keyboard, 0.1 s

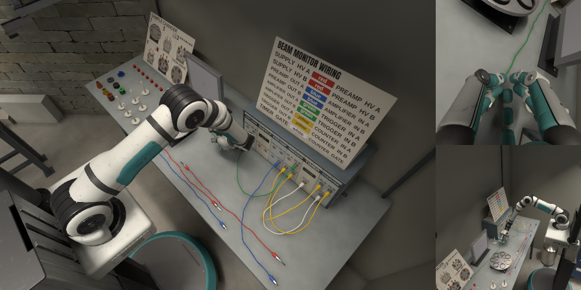R -59 1010 736, -41 69 59, 90 22 38, 18, tips 0 -18 146, 16 -5 147, 10 14 147, -10 13 147, -18 -4 147. Base. Camera 1064, -6 82 56, 100 7 0

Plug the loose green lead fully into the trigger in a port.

> a1 r7 i1 e3 j2 z5 thumb 0 -3 0 index 3 -1 0 middle 2 3 0 ring -2 3 0 little -3 -1 0
